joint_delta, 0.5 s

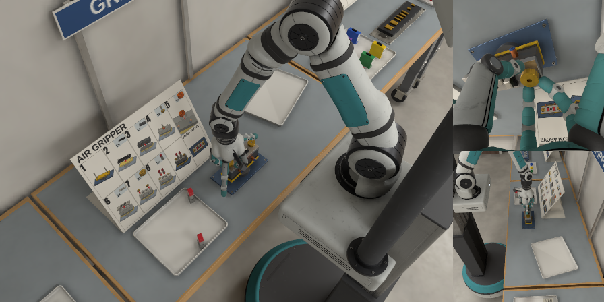R joints -18 29 130 -17 24 18, 432 88 110, 0 -12 -99, 97 26 -3, 29, tips 0 -22 147, 113 -36 129, 13 18 146, -13 19 147, -112 -37 130. Torso joints 830. Base. Camera -55 656 1217, 38 -44 -81, -74 -67 1

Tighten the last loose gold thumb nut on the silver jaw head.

R500483532449445156499t500501500i500500500m500499499r500500500l500500499 B500500500
